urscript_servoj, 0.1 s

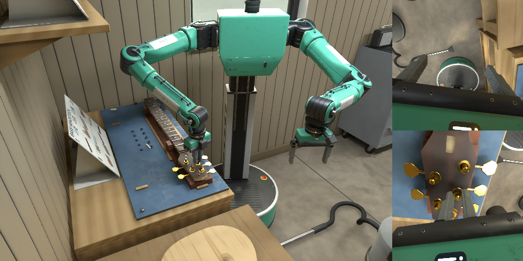R joints 85 48 -114 102 80 -64 -164, 550 -269 88, 0 0 -100, -66 75 0, 16. L joints 68 21 -66 73 66 -98 45, 702 130 197, 0 0 -100, 0 -100 0, 110. Torso joints 787. Base. Camera 1524 -257 833, -85 -1 -52, 0 100 -2
servoj([1.4843, 0.8391, -1.9867, 1.7813, 1.3993, -1.1161, -2.8696]) # right
rq_move(217) # right
servoj([1.1904, 0.3735, -1.1485, 1.2688, 1.1461, -1.7124, 0.7898]) # left
rq_move(0) # left
set_torso([0.787])
set_base([0.000, 0.000, 0.0000])

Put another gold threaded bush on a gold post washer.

servoj([1.4746, 0.8360, -1.9879, 1.7716, 1.3943, -1.1082, -2.8721]) # right
rq_move(254) # right
servoj([1.1908, 0.3719, -1.1489, 1.2652, 1.1460, -1.7120, 0.7882]) # left
set_base([0.000, 0.000, 0.0003])
